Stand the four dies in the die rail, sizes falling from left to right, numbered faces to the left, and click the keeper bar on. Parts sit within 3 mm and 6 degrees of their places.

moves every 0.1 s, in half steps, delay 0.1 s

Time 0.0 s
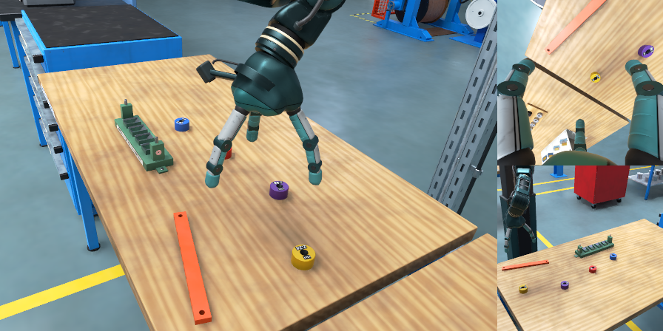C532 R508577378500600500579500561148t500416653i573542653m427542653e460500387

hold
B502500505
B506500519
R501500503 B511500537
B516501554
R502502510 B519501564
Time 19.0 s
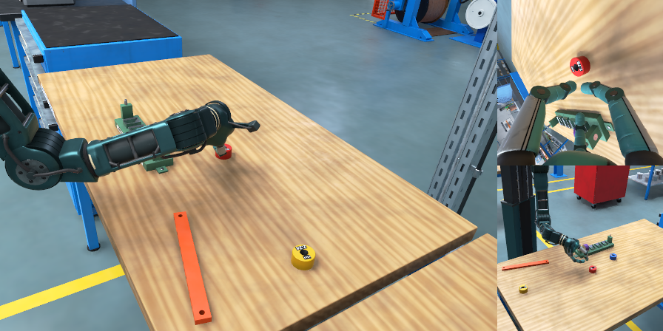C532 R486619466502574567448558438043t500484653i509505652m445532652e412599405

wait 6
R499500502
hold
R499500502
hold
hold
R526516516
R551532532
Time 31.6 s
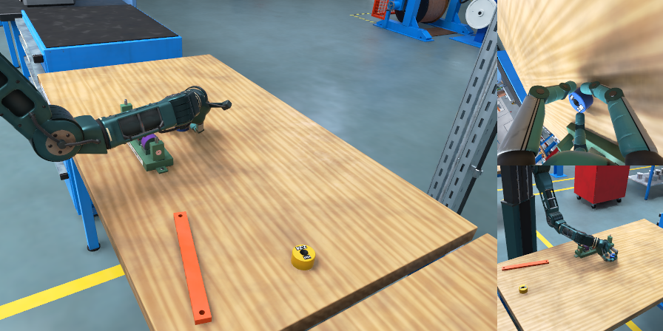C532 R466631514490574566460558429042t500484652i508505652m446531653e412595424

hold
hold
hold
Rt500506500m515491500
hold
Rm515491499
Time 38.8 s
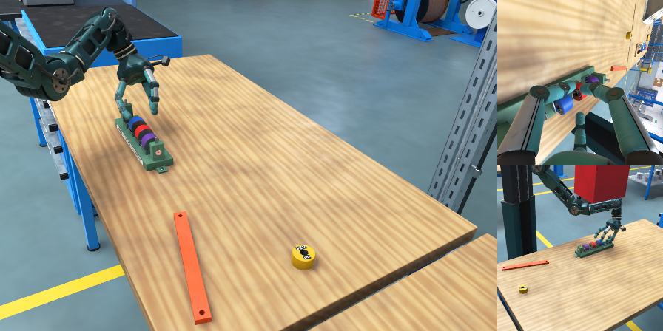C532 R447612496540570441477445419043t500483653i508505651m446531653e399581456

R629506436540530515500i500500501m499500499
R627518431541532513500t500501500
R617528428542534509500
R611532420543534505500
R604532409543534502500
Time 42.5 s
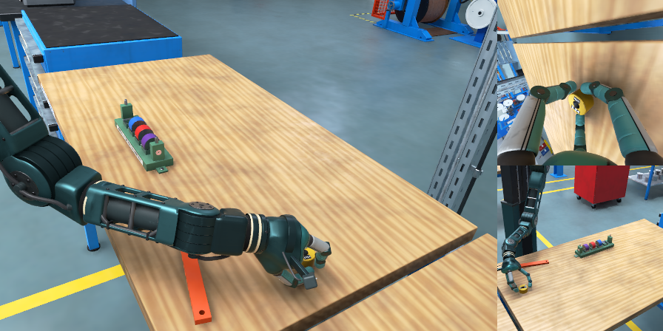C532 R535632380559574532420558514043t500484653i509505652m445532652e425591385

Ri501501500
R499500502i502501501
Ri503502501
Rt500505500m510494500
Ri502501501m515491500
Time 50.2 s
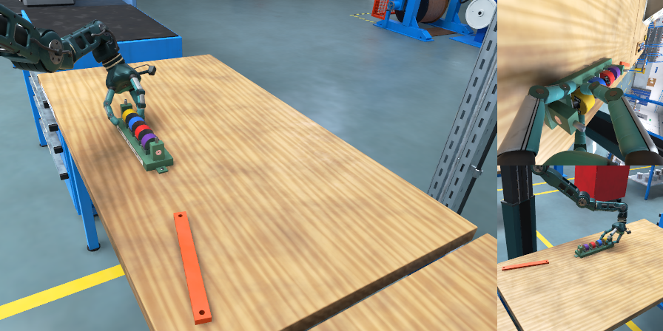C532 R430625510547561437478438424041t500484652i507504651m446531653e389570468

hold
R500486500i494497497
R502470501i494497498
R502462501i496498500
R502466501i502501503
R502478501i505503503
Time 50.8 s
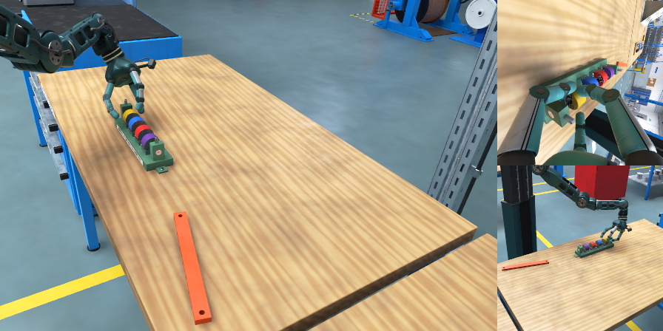C532 R430618510547562437478439424038t500484652i503502651m446531653e389570468

Ri505503502m499500499
Ri504502501
hold
hold
R500492497e498496499
R501480498e498482499
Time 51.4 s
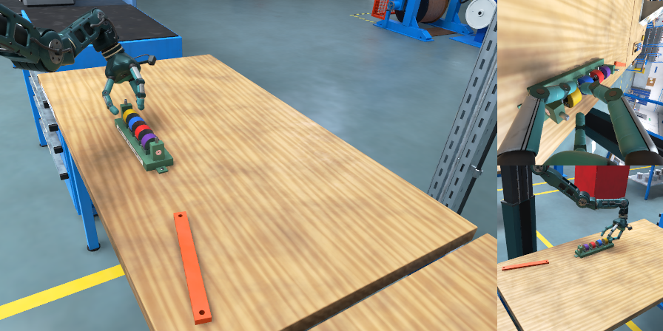C532 R430617510547561436478438424043t500484652i508505653m445532652e389569468

R500466500e498466499
R500452500e500458500
R500444500e498458499
R500450500e498460499
R500460500e500460500
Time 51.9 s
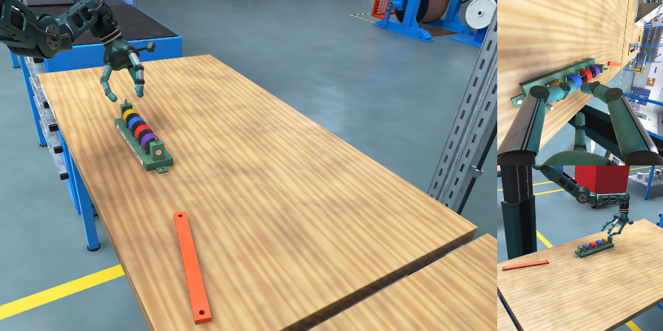C532 R430605510547562437478438424043t500484652i509505653m445532652e389560468

R500462500e498460499
R500462500e498460499
R500460500e498460499
R500460500e498460499
R500460500e498460499
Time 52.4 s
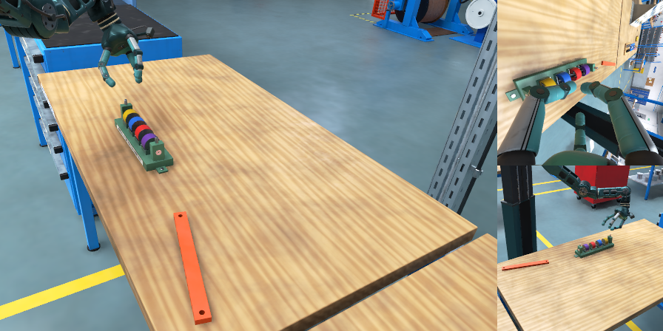C532 R430595510547562436478438424043t500484652i509505653m445532652e389550468

R500462500e498460499
R500462500e498460499
R501462498e498460499
R501466498e498460499
R500478500e498464499
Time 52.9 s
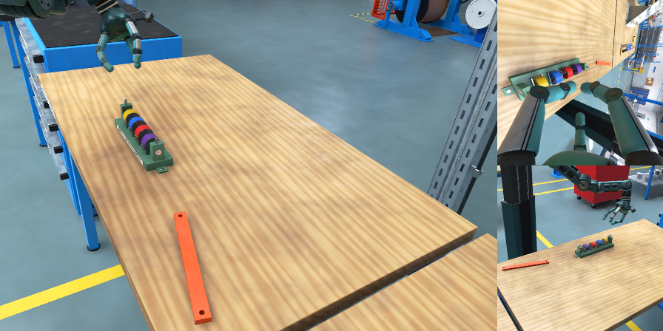C532 R430585510547562437478438424043t500484652i509505653m445532652e389539468

hold
R500498500
hold
hold
hold
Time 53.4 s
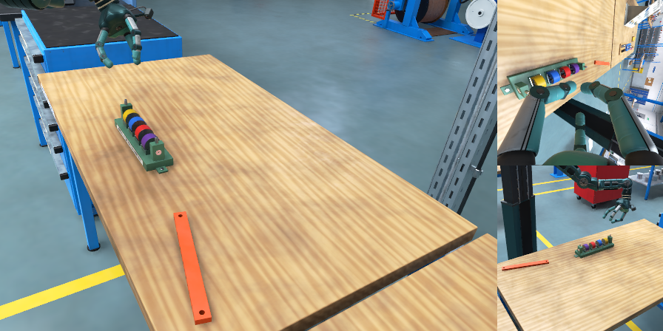C532 R430584510547561436478438424043t500484652i509505653m445532652e389537468

R519512480502502504500
R541524456505504509500
R562536432507508516500
R571538421510508519500
R575540406512508520500
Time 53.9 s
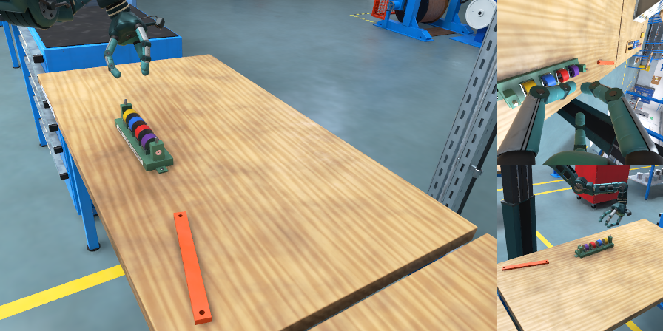C532 R440591498538569438481440422043t500484652i509505653m445532652e397547457

R574538398513508519500
R572534391513508519500
R569530389516508518500
R565530387517508517500
R559530385517506517500
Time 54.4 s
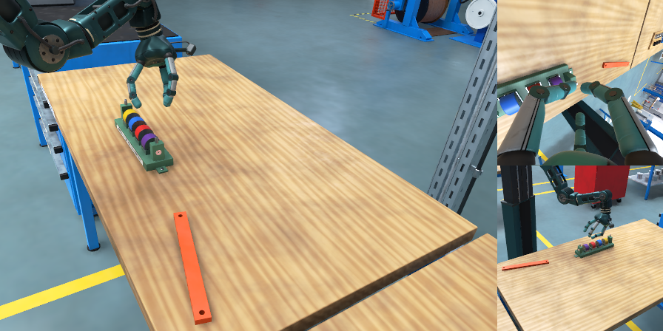C532 R458600471521582447485449416043t500484652i509505653m445532652e406560435

R556530385518506515500
R553528383520506514500
R550526380521506512500
R547524375519506511500
R544524372521506509500
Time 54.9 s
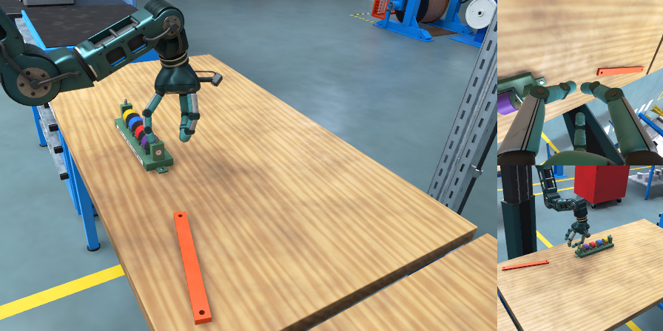C532 R471607441508592462486463408043t500484652i509505653m445532652e409566416

R541524373521506509500
R537522374522508508500
R531520375523508506500
R525518376523508504500
R521518374524506502500
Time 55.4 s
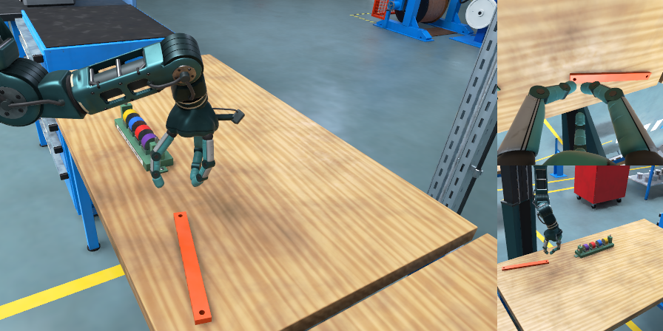C532 R480613410500598482482482403043t500484652i509505653m445532652e412566401

R517516379523506501500
R514512392520506498500
R508508413517506498500
R504506433513504497500
R501502462506504499500
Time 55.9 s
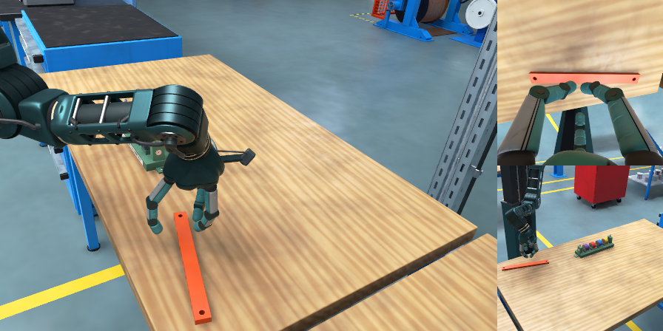C532 R483616385500600499477500403043t500484652i509505653m445532652e416564388

hold
hold
hold
hold
hold
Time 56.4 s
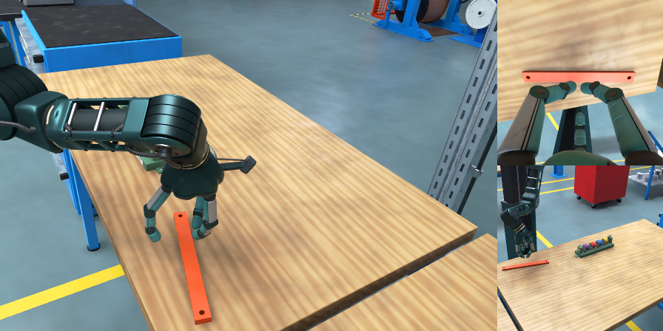C532 R483616383500600500476500403043t500484652i509505653m445532652e416563387

hold
R500518503t500484500i519511500m527484500
R502538504t500480500i522513500m524486500
R501552506
R502554504
R500548503
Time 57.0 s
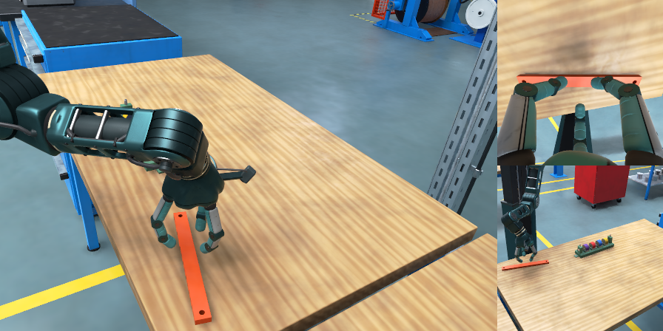C532 R483624384500600500476500403053t500465652i529517653m468518653e416563387

R500540500501500498500
R500532500
R500526500
R500514500
R500506500
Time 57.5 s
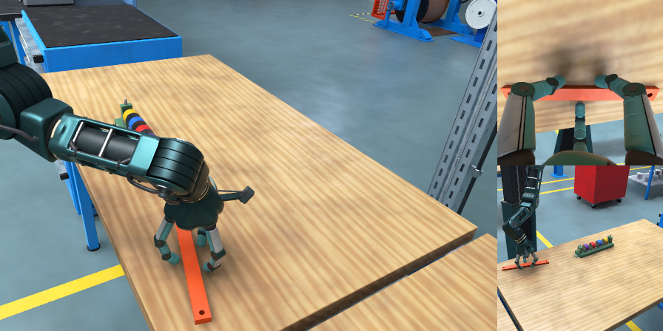C532 R483633384500600500476500403055t500464652i531518653m469518652e417563387

hold
hold
Rt500506500i495497500m505497500
Rt500511500i491495500m510494500
Rt500502499i496498499m504498499
Rt500506498i490494497m510494497
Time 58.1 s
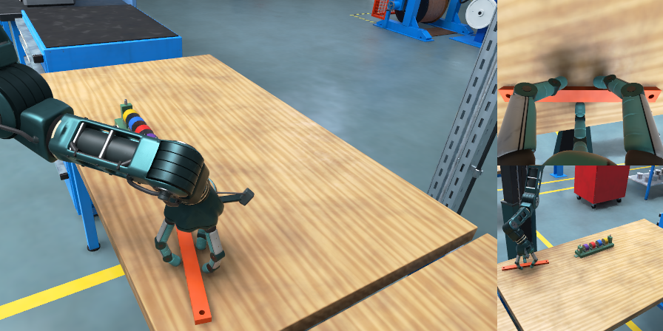C532 R483633384500600500476500403042t500472652i525515653m474515652e417563387

Rt500511496i485491494m515491494
Rt500514496i484491494m517490494
Ri487492494m515491494
hold
hold
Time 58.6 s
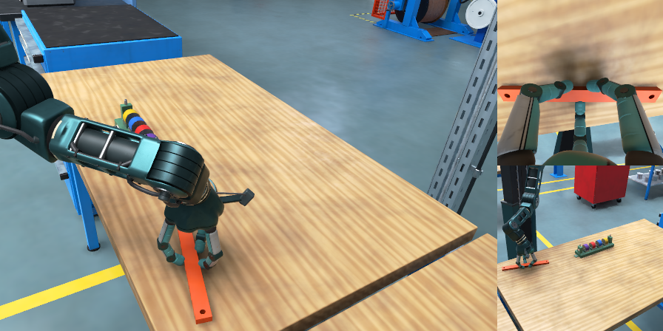C532 R483633384500600500476500403029t500478650i518510650m477513652e417563387

hold
hold
R500476500
R501450506
R500432534499498502500
R495432569499496504500
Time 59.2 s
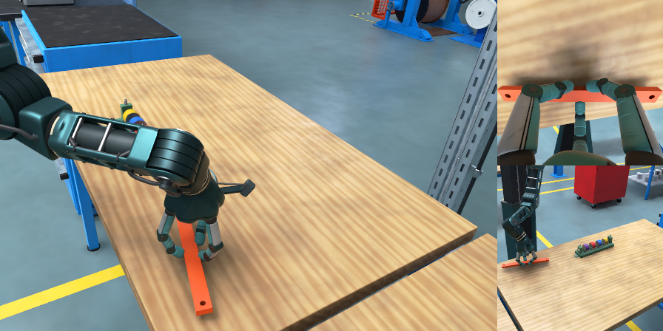C532 R483625386500600500476500403029t500479650i517510650m476514652e416564388

R491444602498496506500
R487458622498494506500
R483472634498494506500
R480476634501494506500
R471480632501492506500
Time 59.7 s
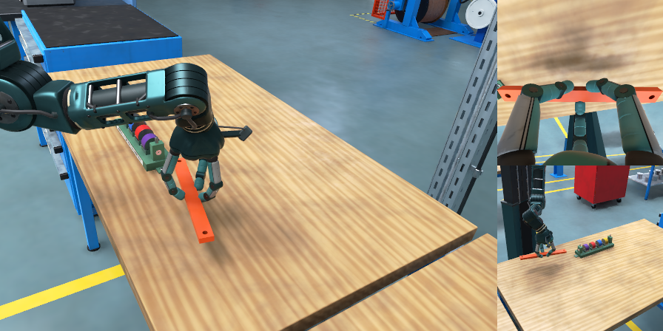C532 R479615417495600497481497402029t500479650i517510650m476514652e413566400

R465480630500492503500
R455482629500492503500
R448480628500492503500
R438478628502490501500
R432476623502490501500
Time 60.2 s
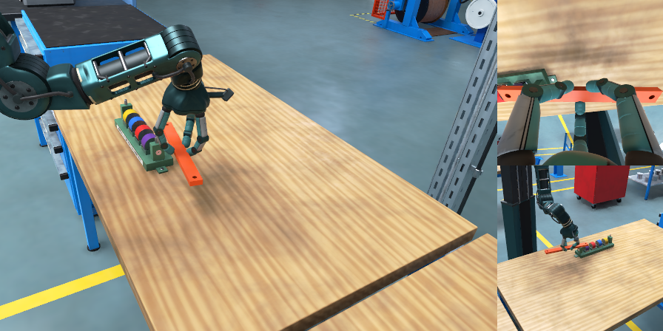C532 R467610450493600496489495401029t500479650i517510650m476514652e409566411

R427474616502490501500
R425474612501488498500
R418476608501488498500
R414482603503490500500
R416494592503492500500
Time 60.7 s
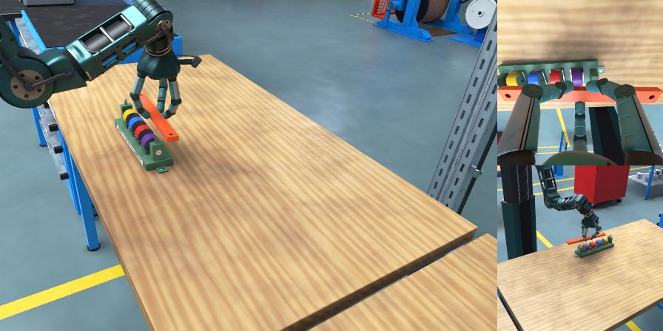C532 R447604478494600496499496400029t500480650i517510650m476514652e404566421

R428510578504492498500
R456532547
R483546517
R500534500
hold
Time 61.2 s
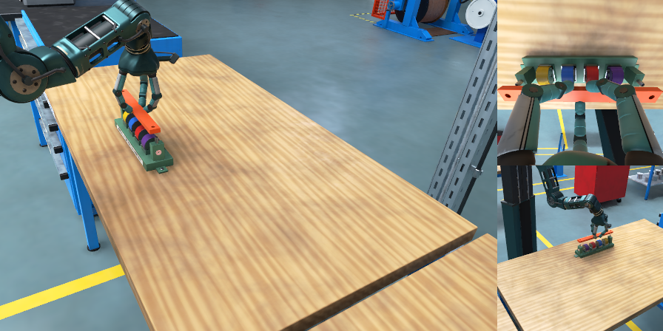C532 R437611489495600497502497400028t500480650i517510650m476514652e399567423

R503500500
hold
hold
hold
hold
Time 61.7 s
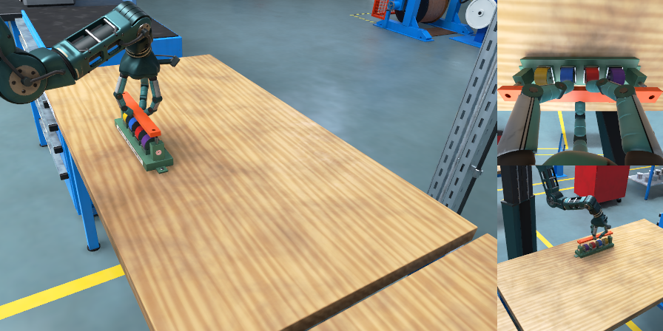C532 R437611489495600497502497400028t500480650i517510650m476514652e399567423

hold
R504502501500500503500
R507506504500498503500
R507508504
R502508501
R500506500
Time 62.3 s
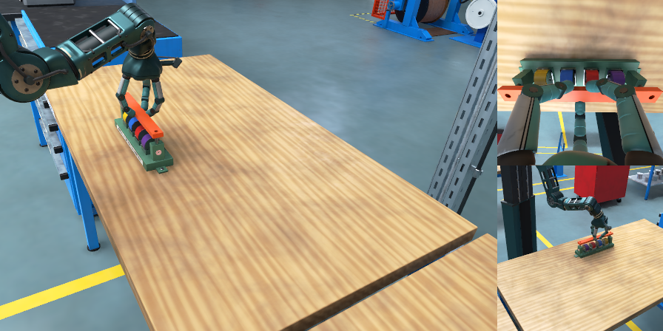C532 R438612490494600497503497400028t500480650i517510650m476514652e400566424

R498506499
R501508498
R500510500
R501510498
R501510498
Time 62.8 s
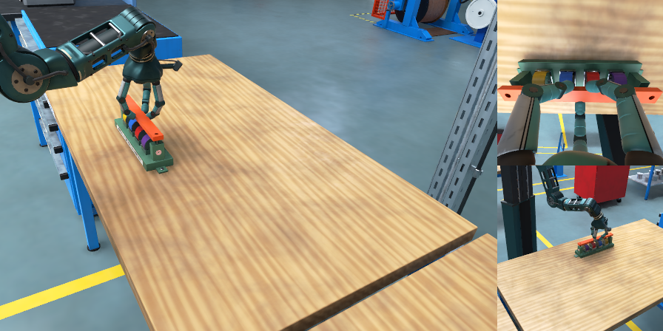C532 R438615490494600497503497400028t500480650i517510650m476514652e400566424

R501508498
R501508498
R501508498t500505498
R501508498
R502506501
